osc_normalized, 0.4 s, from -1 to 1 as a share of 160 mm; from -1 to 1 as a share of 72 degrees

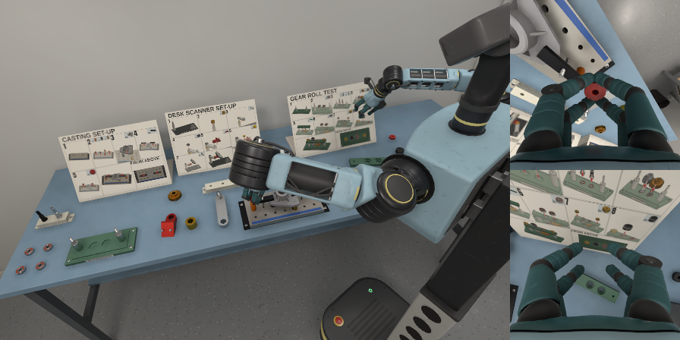R 520 -332 1068, 48 -10 -87, -20 -98 0, 32, tips 19 -24 131, 19 24 131, -19 24 131, -19 -24 131. L 488 303 979, 11 13 -99, -42 90 7, 0, tips 20 6 129, 19 -8 130, -19 -6 130, -19 7 131. Base. Camera -106 648 1740, 63 -39 -67, -59 -81 -9

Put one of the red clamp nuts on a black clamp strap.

[0.000, -0.003, -0.001, 0.000, 0.000, 0.000, 0.42, 0.000, 0.000, 0.000, 0.000, 0.000, 0.000, 0.000, 0.000, 0.000, 0.000, 0.000, 0.000, 0.086, -0.216, -0.086, -0.057, 0.040, 0.148, 1.00, 0.000, 0.000, 0.000, 0.000, 0.000, 0.000, 0.000, 0.000, 0.000, 0.000, 0.000, 0.000, 0.000, 0.000, 0.000]
